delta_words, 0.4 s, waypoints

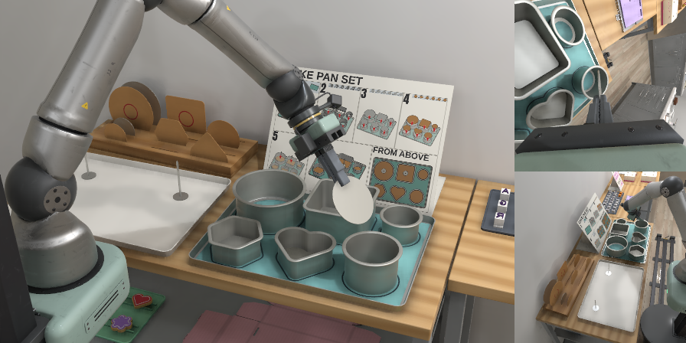R 142 701 1201, 48 75 -46, 52 -66 -54, 1. Base. Camera 1736, -2 49 87, 100 3 0

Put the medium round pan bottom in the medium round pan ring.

R right 34 down 44 near 46 tipnear 2 ccw 2 tipright 1 close 1 B500500500
